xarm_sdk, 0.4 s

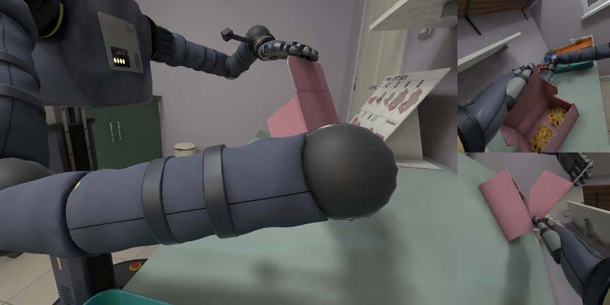R 604 -139 846, 44 48 -76, -9 87 49, 30, tips 56 104 75, 27 144 97, 4 153 102, -18 145 98, -40 124 85. L 469 44 1019, 11 -44 -89, -52 74 -43, 30, tips 56 -104 74, 27 -144 97, 5 -153 102, -18 -144 98, -39 -122 87. Base. Camera 496 -507 1011, -22 94 -27, 97 24 1
right.set_servo_cartesian([604.5, -139.4, 846.4, 147.3, 25.2, 170.6])
right.set_gripper_position(263)
right.move_thumb(55.7, 103.9, 74.5)
right.move_index(26.8, 143.7, 96.6)
right.move_middle(4.4, 153.5, 102.0)
right.move_ring(-17.6, 144.8, 97.5)
right.move_little(-39.8, 123.7, 84.6)
left.set_servo_cartesian([469.0, 44.2, 1019.3, -154.5, -8.4, -149.1])
left.set_gripper_position(263)
left.move_thumb(55.8, -103.6, 74.2)
left.move_index(26.8, -143.7, 97.1)
left.move_middle(4.5, -153.0, 102.0)
left.move_ring(-17.5, -144.4, 97.7)
left.move_little(-39.4, -121.7, 87.1)
base.move(0.0, 0.0, 0.0)

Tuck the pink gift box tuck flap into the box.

right.set_servo_cartesian([604.5, -139.4, 846.3, 147.3, 25.2, 170.6])
right.set_gripper_position(262)
right.move_thumb(55.5, 103.6, 74.5)
right.move_index(26.7, 143.7, 96.7)
right.move_middle(4.5, 153.5, 101.9)
right.move_ring(-17.7, 144.5, 97.9)
right.move_little(-39.9, 124.9, 83.5)
left.set_servo_cartesian([462.2, 46.8, 1007.8, -153.3, -7.9, -149.4])
left.move_thumb(55.4, -104.1, 74.3)
left.move_index(27.6, -143.2, 96.7)
left.move_ring(-17.5, -144.5, 97.6)
left.move_little(-39.5, -123.0, 84.9)
base.move(0.2, 0.0, 0.0)
